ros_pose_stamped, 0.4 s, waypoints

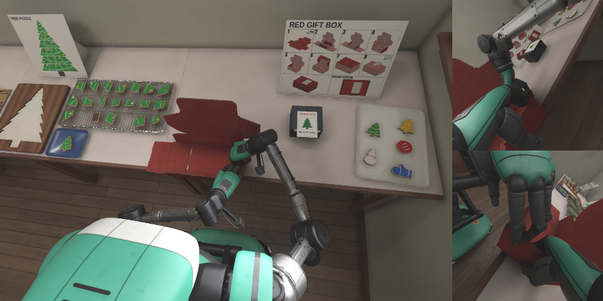R 467 -121 822, 0 -9 -100, -7 99 -9, 3, tips 17 43 122, 22 62 124, 4 61 124, -12 59 121, -27 63 110. L 366 -95 875, 25 9 -96, -88 43 -18, 80, tips 15 1 124, 26 -95 126, 2 -93 125, -12 -95 122, -28 -96 107. Base. Camera 149 -210 1764, 36 16 -92, 13 -98 -12
right_pose: {position: {x: 0.4672, y: -0.1213, z: 0.8221}, orientation: {x: 0.035, y: -0.998, z: 0.048, w: 0.000}}
right_gripper: {position: 0.0033}
right_thumb: {thumb_x: 0.0168, thumb_y: 0.0430, thumb_z: 0.1219}
right_index: {index_x: 0.0216, index_y: 0.0618, index_z: 0.1240}
right_middle: {middle_x: 0.0044, middle_y: 0.0608, middle_z: 0.1238}
right_ring: {ring_x: -0.0122, ring_y: 0.0593, ring_z: 0.1207}
right_little: {little_x: -0.0274, little_y: 0.0629, little_z: 0.1096}
left_pose: {position: {x: 0.3662, y: -0.0947, z: 0.8751}, orientation: {x: -0.531, y: 0.837, z: -0.027, w: 0.131}}
left_gripper: {position: 0.0796}
left_thumb: {thumb_x: 0.0148, thumb_y: 0.0008, thumb_z: 0.1242}
left_index: {index_x: 0.0258, index_y: -0.0947, index_z: 0.1259}
left_middle: {middle_x: 0.0021, middle_y: -0.0928, middle_z: 0.1247}
left_ring: {ring_x: -0.0121, ring_y: -0.0951, ring_z: 0.1220}
left_little: {little_x: -0.0277, little_y: -0.0956, little_z: 0.1068}
base: {forward: 0.0000, left: 0.0000, turn_left: 0.000}

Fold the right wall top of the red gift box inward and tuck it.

right_pose: {position: {x: 0.4679, y: -0.1213, z: 0.8222}, orientation: {x: 0.034, y: -0.998, z: 0.049, w: 0.000}}
right_gripper: {position: 0.0000}
right_thumb: {thumb_x: 0.0205, thumb_y: 0.0735, thumb_z: 0.1043}
right_index: {index_x: 0.0202, index_y: 0.0440, index_z: 0.1168}
right_middle: {middle_x: 0.0049, middle_y: 0.0518, middle_z: 0.1198}
right_ring: {ring_x: -0.0114, ring_y: 0.0549, ring_z: 0.1190}
right_little: {little_x: -0.0275, little_y: 0.0629, little_z: 0.1097}
left_pose: {position: {x: 0.3666, y: -0.0919, z: 0.8907}, orientation: {x: -0.527, y: 0.841, z: -0.015, w: 0.124}}
left_gripper: {position: 0.0767}
left_thumb: {thumb_x: 0.0147, thumb_y: 0.0015, thumb_z: 0.1243}
left_index: {index_x: 0.0203, index_y: -0.0856, index_z: 0.1259}
left_middle: {middle_x: 0.0061, middle_y: -0.0958, middle_z: 0.1258}
left_ring: {ring_x: -0.0121, ring_y: -0.0952, ring_z: 0.1220}
left_little: {little_x: -0.0276, little_y: -0.0964, little_z: 0.1060}
base: {forward: 0.0000, left: 0.0001, turn_left: 0.000}
